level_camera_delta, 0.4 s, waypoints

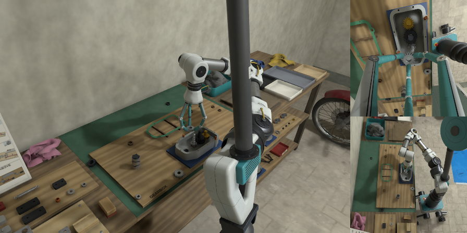R 92 726 984, -2 100 0, 9 0 -100, 31, tips 0 -22 199, 19 11 198, -19 11 199. Base. Camera 872, 2 56 83, 100 -3 0

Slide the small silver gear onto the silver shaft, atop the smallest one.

R521514497500500500486t500521494i477485490m525483489 B500499500
